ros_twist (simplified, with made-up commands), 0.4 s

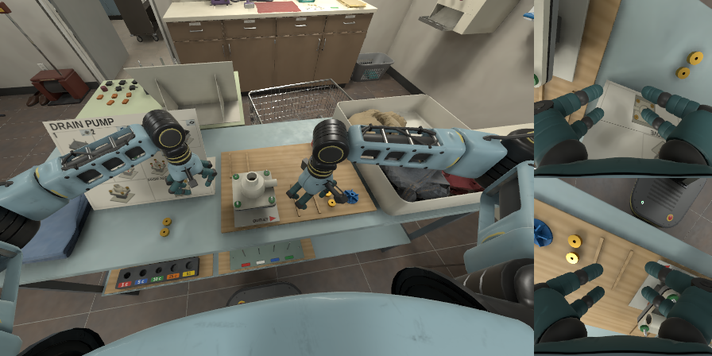R 364 -174 118, 0 -1 -100, -41 91 -1, 48, tips 19 -30 115, 19 34 119, -19 33 118, -19 -33 118. L 461 162 109, 0 1 -100, -39 92 1, 44, tips 19 29 113, 19 -31 116, -19 -34 119, -19 33 118. Base. Head -9 54. Camera 126 -11 583, 57 -9 -82, -15 -99 0

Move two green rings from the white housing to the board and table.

right_twist: {linear: {x: 0.011, y: 0.169, z: 0.010}, angular: {x: 0.00, y: 0.00, z: 0.64}}
right_gripper: {position: 0.023}
right_thumb: {thumb_x: 0.000, thumb_y: 0.019, thumb_z: -0.006}
right_index: {index_x: 0.000, index_y: -0.021, index_z: -0.007}
right_middle: {middle_x: 0.000, middle_y: -0.018, middle_z: -0.006}
right_ring: {ring_x: 0.000, ring_y: 0.021, ring_z: -0.008}
left_twist: {linear: {x: 0.067, y: -0.198, z: 0.020}, angular: {x: -0.01, y: 0.00, z: 0.64}}
left_gripper: {position: 0.026}
left_thumb: {thumb_x: 0.000, thumb_y: -0.012, thumb_z: -0.005}
left_index: {index_x: 0.000, index_y: 0.013, index_z: -0.006}
left_middle: {middle_x: 0.000, middle_y: 0.013, middle_z: -0.007}
left_ring: {ring_x: 0.000, ring_y: -0.013, ring_z: -0.007}
cmd_vel: {linear: {x: 0.000, y: 0.000}, angular: {z: 0.000}}
head: {pan: 0.00, tilt: 0.00}
